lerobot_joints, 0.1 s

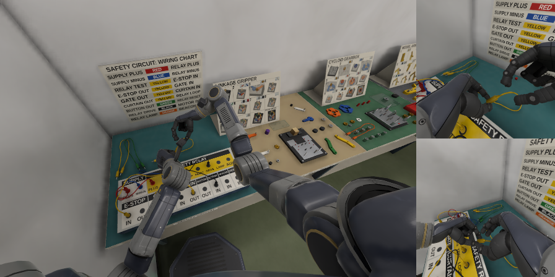R joints -5 51 -4 50 56 -97 -27, 527 24 197, -55 34 -76, 52 85 0, 24, tips 15 28 124, 24 66 126, 7 67 126, -10 40 66, -21 39 60. L joints -39 4 4 101 -43 -71 110, 504 63 129, 58 -35 -74, -51 -86 0, 2, tips 14 -34 125, 17 -56 126, 6 -45 63, -10 -42 56, -22 -42 51. Torso joints 703. Base. Head -11 52. Camera 108 -15 708, 61 -12 -78, -19 -98 0
{"right_j1.pos": -5.2, "right_j2.pos": 51.2, "right_j3.pos": -3.8, "right_j4.pos": 49.7, "right_j5.pos": 56.0, "right_j6.pos": -97.3, "right_j7.pos": -27.3, "right_grip.pos": 25, "right_thumb_x.pos": 15.1, "right_thumb_y.pos": 27.5, "right_thumb_z.pos": 124.5, "right_index_x.pos": 23.7, "right_index_y.pos": 66.3, "right_index_z.pos": 125.6, "right_middle_x.pos": 6.5, "right_middle_y.pos": 66.8, "right_middle_z.pos": 125.8, "right_ring_x.pos": -9.8, "right_ring_y.pos": 40.1, "right_ring_z.pos": 65.9, "right_little_x.pos": -21.4, "right_little_y.pos": 39.0, "right_little_z.pos": 59.7, "left_j1.pos": -39.4, "left_j2.pos": 4.5, "left_j3.pos": 4.1, "left_j4.pos": 101.0, "left_j5.pos": -43.1, "left_j6.pos": -71.3, "left_j7.pos": 110.3, "left_grip.pos": 2, "left_thumb_x.pos": 14.0, "left_thumb_y.pos": -33.6, "left_thumb_z.pos": 125.2, "left_index_x.pos": 16.5, "left_index_y.pos": -56.2, "left_index_z.pos": 126.1, "left_middle_x.pos": 6.5, "left_middle_y.pos": -44.8, "left_middle_z.pos": 63.3, "left_ring_x.pos": -10.4, "left_ring_y.pos": -42.3, "left_ring_z.pos": 55.9, "left_little_x.pos": -22.1, "left_little_y.pos": -42.0, "left_little_z.pos": 50.8, "t1.pos": 703.1, "forward.pos": 0.0, "left.pos": 0.0, "turn_left.pos": 0.0, "pan.pos": -11.0, "tilt.pos": 51.5}

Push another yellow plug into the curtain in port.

{"right_j1.pos": -5.2, "right_j2.pos": 51.3, "right_j3.pos": -3.8, "right_j4.pos": 49.7, "right_j5.pos": 56.0, "right_j6.pos": -97.2, "right_j7.pos": -27.3, "right_grip.pos": 25, "right_thumb_x.pos": 15.2, "right_thumb_y.pos": 27.7, "right_thumb_z.pos": 123.7, "right_index_x.pos": 23.7, "right_index_y.pos": 65.7, "right_index_z.pos": 125.0, "right_middle_x.pos": 6.5, "right_middle_y.pos": 67.0, "right_middle_z.pos": 125.8, "right_ring_x.pos": -9.7, "right_ring_y.pos": 39.7, "right_ring_z.pos": 65.7, "right_little_x.pos": -21.2, "right_little_y.pos": 39.0, "right_little_z.pos": 59.7, "left_j1.pos": -39.4, "left_j2.pos": 4.3, "left_j3.pos": 4.1, "left_j4.pos": 101.3, "left_j5.pos": -42.8, "left_j6.pos": -70.9, "left_j7.pos": 110.1, "left_grip.pos": 0, "left_thumb_x.pos": 16.4, "left_thumb_y.pos": -45.0, "left_thumb_z.pos": 121.6, "left_index_x.pos": 17.6, "left_index_y.pos": -47.5, "left_index_z.pos": 123.1, "left_middle_x.pos": 6.5, "left_middle_y.pos": -44.8, "left_middle_z.pos": 63.2, "left_ring_x.pos": -10.2, "left_ring_y.pos": -42.1, "left_ring_z.pos": 56.1, "left_little_x.pos": -21.5, "left_little_y.pos": -41.5, "left_little_z.pos": 51.0, "t1.pos": 703.2, "forward.pos": 0.0, "left.pos": 0.0, "turn_left.pos": 0.0, "pan.pos": -10.9, "tilt.pos": 51.5}
